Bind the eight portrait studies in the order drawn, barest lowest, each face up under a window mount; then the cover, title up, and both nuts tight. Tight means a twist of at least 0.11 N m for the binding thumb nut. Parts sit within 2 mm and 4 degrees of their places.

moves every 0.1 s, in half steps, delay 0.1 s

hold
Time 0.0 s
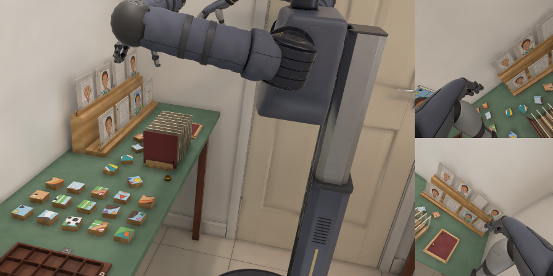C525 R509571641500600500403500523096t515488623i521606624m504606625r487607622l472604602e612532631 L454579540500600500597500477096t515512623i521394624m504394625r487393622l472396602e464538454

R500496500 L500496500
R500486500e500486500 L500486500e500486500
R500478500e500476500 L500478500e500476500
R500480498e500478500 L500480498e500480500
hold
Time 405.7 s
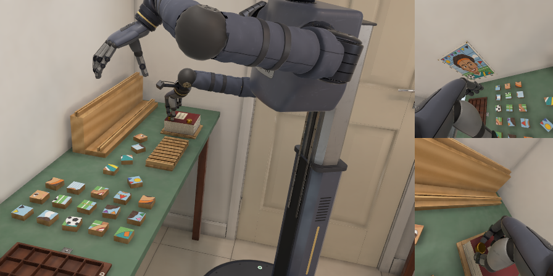C525 R475657623500600500455500589013t517526625i515564625m507545569r490541562l479541556e567615610 L450576493500600500597500525096t515512623i521394624m504394625r487393622l472396602e499534422

Rt489501500i510499500
Rt485505500i513495500
Rt487507499i511493499
Rt495508499i504493499
Rt503509499i498492499
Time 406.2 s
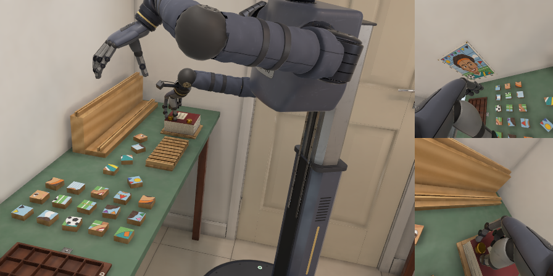C525 R475657623500600500455500589005t500532624i530558625m506545569r490541562l479541556e567615610 L450576493500600500597500525096t515512623i521394624m504394625r487393622l472396602e499534422

Rt507509499i495492498
Rt508505500
Ri496495499
Rt508504499i496495498
Rt509504499i495496498
Rt510504499i494496498
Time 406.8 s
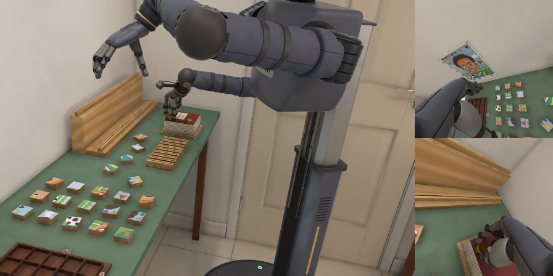C525 R475657623500600500455500589002t504533624i526557625m506545569r490541562l479541556e567615610 L450576493500600500597500525096t515512623i521394624m504394625r487393622l472396602e499534422

Rt511505499i494495498
Rt511506498i494495497
Rt510507498i495494497
Rt508508498
Rt504500500i498500500
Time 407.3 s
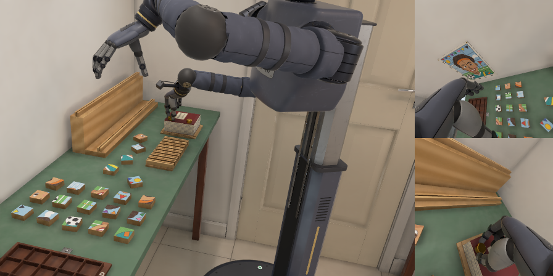C525 R475657623500600500455500589009t513529625i517561625m506545569r490541562l479541556e567615610 L450576493500600500597500525096t515512623i521394624m504394625r487393622l472396602e499534422

Rt503498500i499503500
Rt502496500i499504500
Rt498497500i501503500
Rt491499500i507500500
Rt486504500i512496500
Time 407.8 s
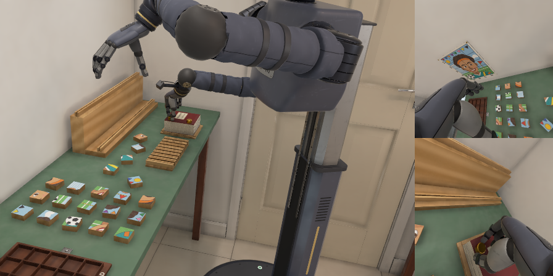C525 R475657623500600500455500589015t515525625i516565625m507545569r490541562l479541556e567615610 L450576493500600500597500525096t515512623i521394624m504394625r487393622l472396602e499534422

Rt486507500i513493500
Rt493508499i508493499
Rt500508499i500493499
Rt506509499i495492498
Rt507508499i495492498
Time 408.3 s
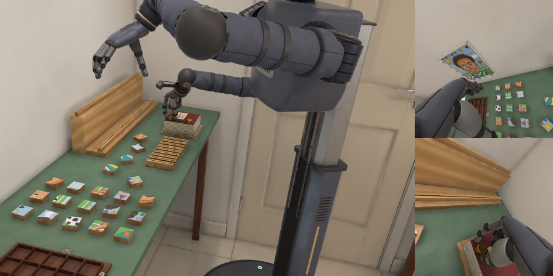C525 R475657623500600500455500589001t501534624i529556625m506545569r490541562l479541556e567615610 L450576493500600500597500525096t515512623i521394624m504394625r487393622l472396602e499534422

Rt507505500i496495499
Rt508504500
Rt508504499i495496498
Rt510504499i495496497
Rt510504498i494495497
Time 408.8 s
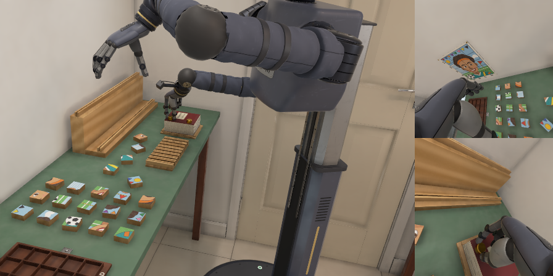C525 R475657623500600500455500589003t504533624i525558626m506545569r490541562l479541556e567615610 L450576493500600500597500525096t515512623i521394624m504394625r487393622l472396602e499534422

Rt511505498i495495497
Rt510507498i494494498
Rt509508498
Rt508509498
Rt504499500i499501500
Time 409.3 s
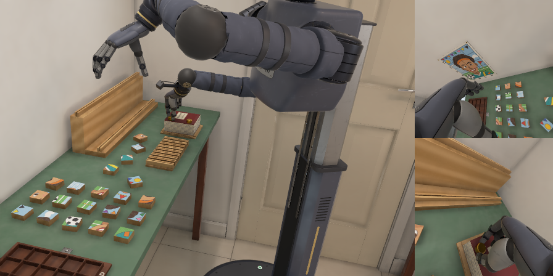C525 R475657623500600500455500589009t514529625i516561625m506545569r490541562l479541556e567615610 L450576493500600500597500525096t515512623i521394624m504394625r487393622l472396602e499534422

Rt502496500i499504500
Rt500496500i500504500
Rt494498500i505502500
Rt488502500i511498500
Rt486506500i514494500
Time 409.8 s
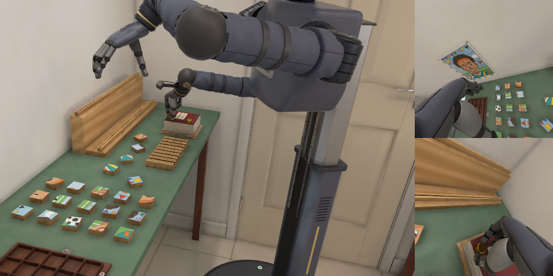C525 R475657623500600500455500589015t513525625i518565626m506545569r490541562l479541556e567615610 L450576493500600500597500525096t515512623i521394624m504394625r487393622l472396602e499534422

Rt490508499i510493499
Rt497508500i503493499
Rt504508499i497492498
Rt507508499i495491498
Rt507505500i495494499
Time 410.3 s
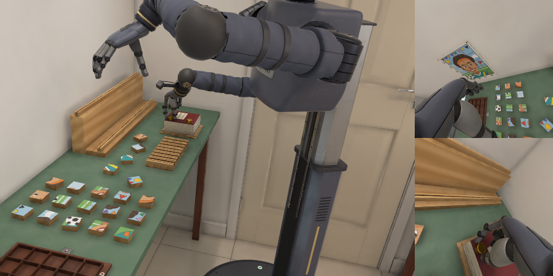C525 R475657623500600500455500589001t502534624i529556625m506545569r490541562l479541556e567615610 L450576493500600500597500525096t515512623i521394624m504394625r487393622l472396602e499534422

Rt507505500
Rt507505499i495495498
Rt509504499i495496498
Rt510504498i494496497
Rt511505498i494495497
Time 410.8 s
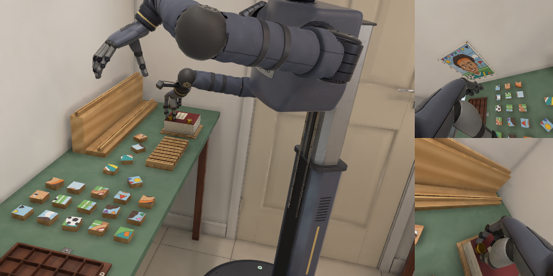C525 R475657623500600500455500589005t505532624i524558626m506545569r490541562l479541556e567615610 L450576493500600500597500525096t515512623i521394624m504394625r487393622l472396602e499534422

Rt511506498i495494497
Ri496493498
Rt508508498
Rt504500500i498500500
Rt503497500i499503500
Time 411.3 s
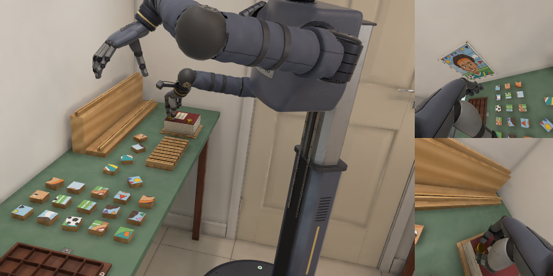C525 R475657623500600500455500589009t515529624i516561626m506545569r490541562l479541556e567615610 L450576493500600500597500525096t515512623i521394624m504394625r487393622l472396602e499534422

Rt501496500i499504499
Rt497497500i503503499
Rt490500500i508500500
Rt486505500i513496500
Rt487507500i512493500
